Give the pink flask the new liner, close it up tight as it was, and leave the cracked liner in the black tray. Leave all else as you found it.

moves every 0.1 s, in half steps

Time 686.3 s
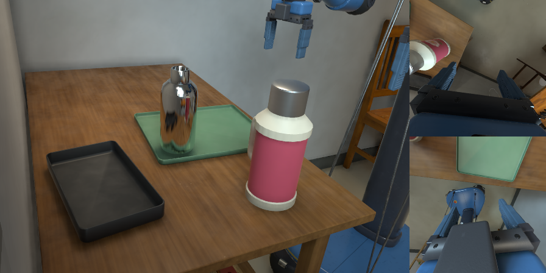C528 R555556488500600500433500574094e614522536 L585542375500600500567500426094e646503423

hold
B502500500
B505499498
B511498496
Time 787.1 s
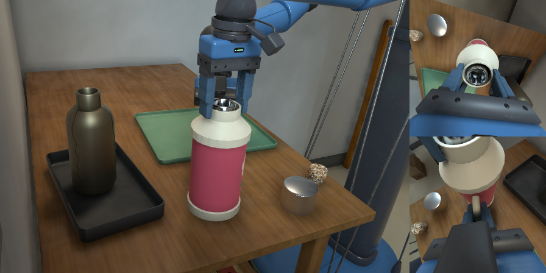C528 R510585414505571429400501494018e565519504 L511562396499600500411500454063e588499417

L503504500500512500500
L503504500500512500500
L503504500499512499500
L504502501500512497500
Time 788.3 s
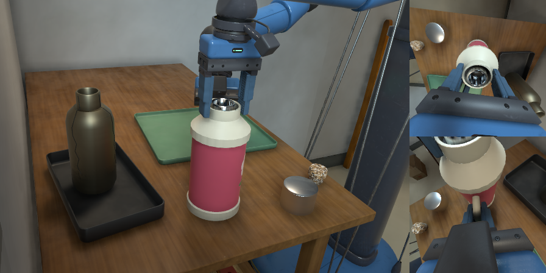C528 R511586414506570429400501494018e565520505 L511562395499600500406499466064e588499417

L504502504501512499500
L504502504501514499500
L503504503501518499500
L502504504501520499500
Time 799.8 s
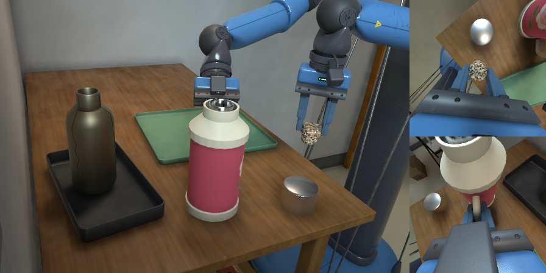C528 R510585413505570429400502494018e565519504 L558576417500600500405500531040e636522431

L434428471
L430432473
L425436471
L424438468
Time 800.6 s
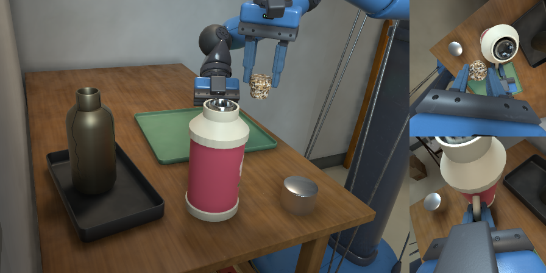C528 R510585413505570429400502494018e565519504 L524549403501600500405500531040e600508421

L421474462
L439496470
L459516480
L478522491
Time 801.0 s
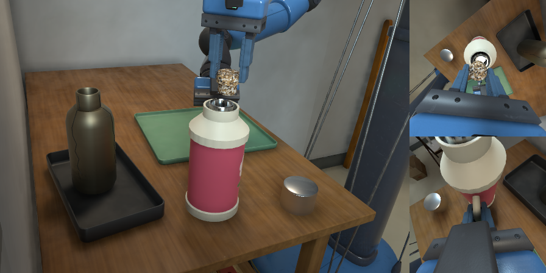C528 R510585413505570429400502494018e565519504 L511547396501600501405501531040e587498417

L493518499
hold
hold
hold
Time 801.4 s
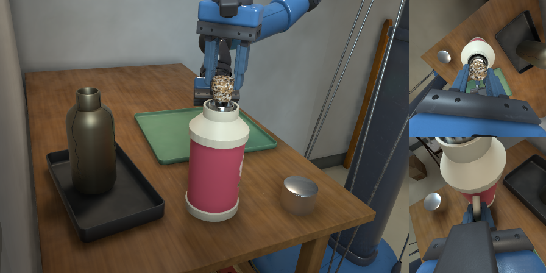C528 R510585413505570429400502494018e565519504 L510549396500600500405500531040e586498417

L500502500
L501506501
L501510501
L501512501
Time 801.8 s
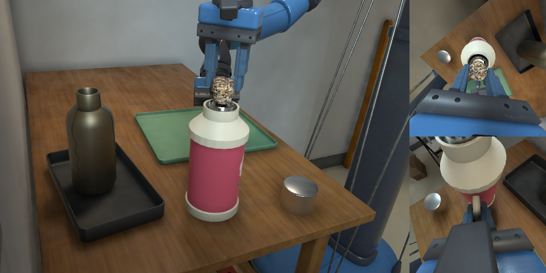C528 R510585413505570429400502494018e565519504 L510551396500600500405500531040e587498417

L500510500
L499510499
L499510499
L500510500
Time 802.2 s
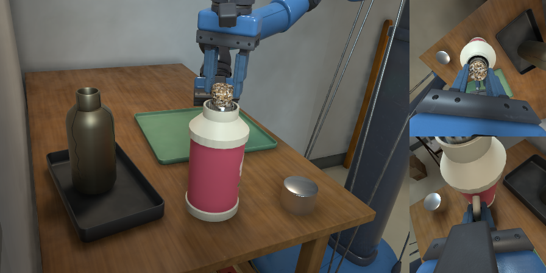C528 R510585413505570429400502494018e565519504 L510553396500600500405500531040e587498417

L503508500
L501508499
L500510500
L500510500
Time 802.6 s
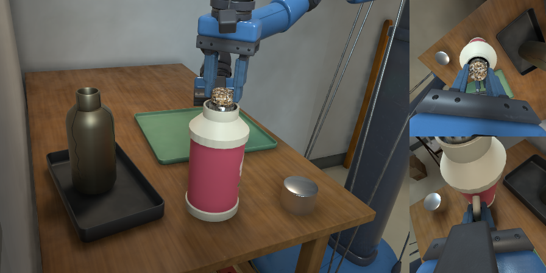C528 R510585413505570429400502494018e565519504 L510555396500600500405500531040e587498417

L501512499
L501510499
R500500500500500500500 L500500500
hold
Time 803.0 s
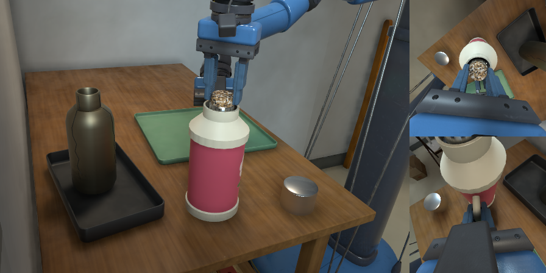C528 R510585413505570429400502494018e565519504 L510556396500600500405500531040e587498417

hold
hold
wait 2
L501500499500500500515
L501500499500500500514
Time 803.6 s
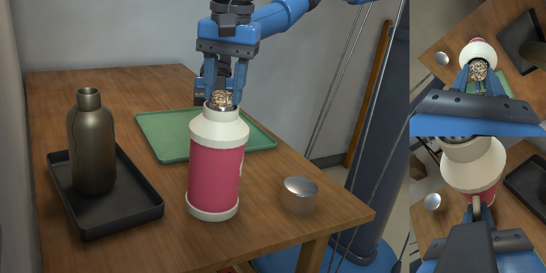C528 R510585413505570429400502494018e565519504 L510556396500600500405500531040e587498417

hold
hold
hold
hold
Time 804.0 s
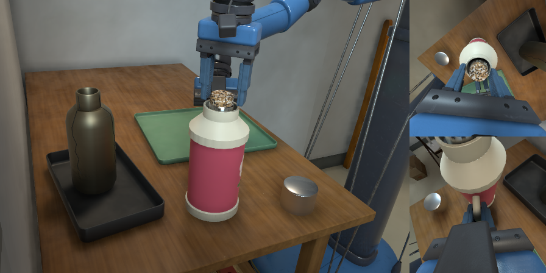C528 R510585413505570429400502494018e565519504 L510556396500600500405500531054e587498417

L501498501
L500484500
L500468500
L511458499
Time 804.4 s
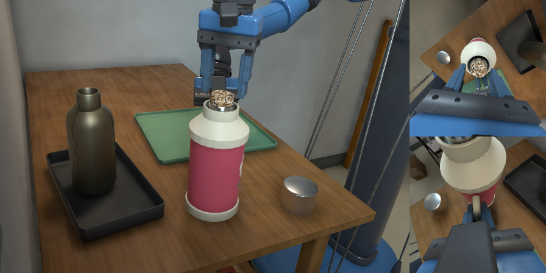C528 R510585413506570429400502494018e565519504 L510552396500600500405500531054e587498417

L531456501
L558474503
L580498506
L590522507
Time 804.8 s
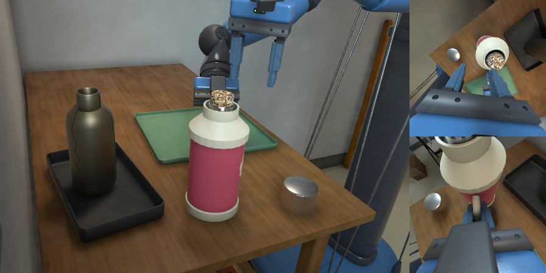C528 R510585413506571429400502494018e565519504 L524548397500600500405500531054e597506418

L588540506500500500540
L586554509
L583564515
L572572513
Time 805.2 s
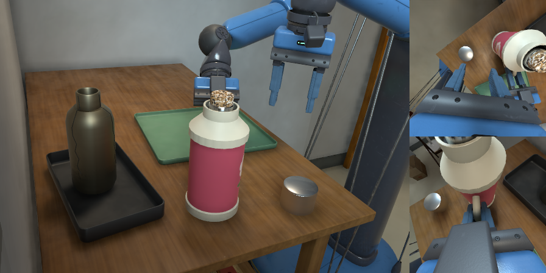C528 R510585413506571429400502494018e565519504 L543560399499600500405499531059e616516423

L560578508
L550586504
L541594505
L530592505
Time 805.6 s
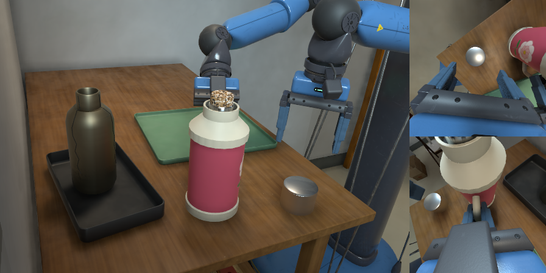C528 R510585413506571429400502494018e565519504 L553580400500600500405500531094e628520426

L522586506
L513570503
L506552502
L500530500
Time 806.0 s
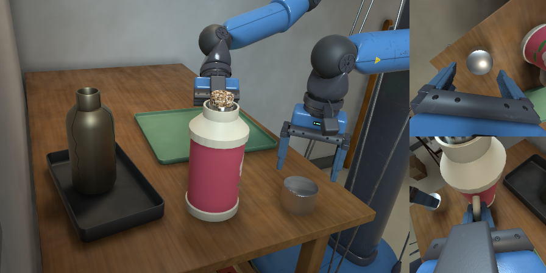C528 R510585413506571429400502494018e565519504 L556595401500600500405500531094e630521427

hold
hold
L497510495
L492524491
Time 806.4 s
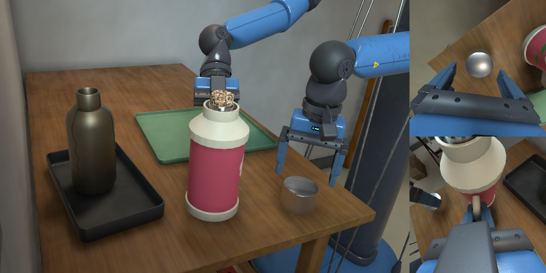C528 R510585413506571429400502494018e565519504 L555597400500600500405500531094e629520426

L492542491
L494554492
L497550497
L499538501500500500460
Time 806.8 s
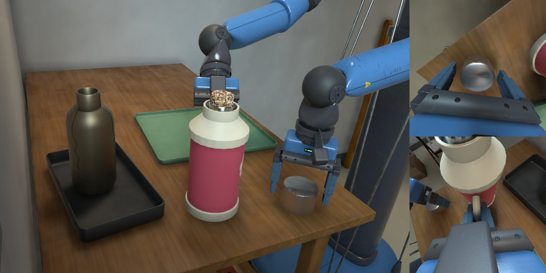C528 R510585413506571429400502494018e565519504 L554608399500600500405500531094e624519424

L500524503500500500460
L499512501499500501460
hold
L501500499500500500460
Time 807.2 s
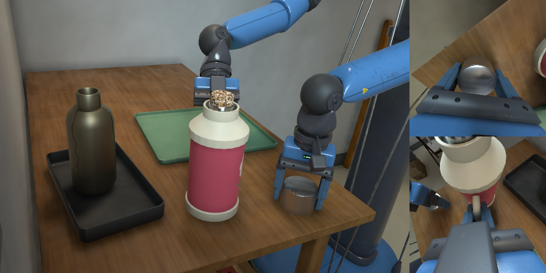C528 R510585413506571429400502494018e565519504 L554610399500600500405500531076e622519424

L500500500500500500460
L500500500500500500460
L500500500500500500490
L500500500500500500490
L500500500500500500490
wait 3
L501484501
